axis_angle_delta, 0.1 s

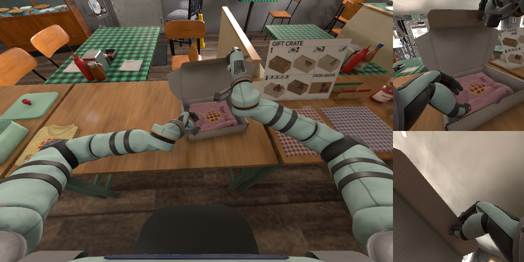R 635 -120 299, 93 6 -35, 35 2 94, 0, tips 13 31 105, 18 43 106, 4 45 105. L 477 -3 117, 24 -61 -76, -97 -20 -14, 30, tips 13 -18 104, 18 -60 105, 4 -61 105. Base. Head 0 47. Camera 145 0 542, 57 0 -82, 0 -100 0

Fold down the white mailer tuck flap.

right position: 0.0 0.0 0.0; rotation: -0.22 -0.98 0.03 0.5; gripper: 0.0; thumb: 0.0 1.6 -0.6; index: -0.2 -1.0 -0.4; middle: -0.1 -0.1 -0.1
left position: -0.5 -1.9 -1.7; rotation: -0.98 -0.18 -0.06 0.1; gripper: 3.0; thumb: 0.0 0.0 0.0; index: 0.0 -0.1 0.0; middle: 0.0 0.1 0.0
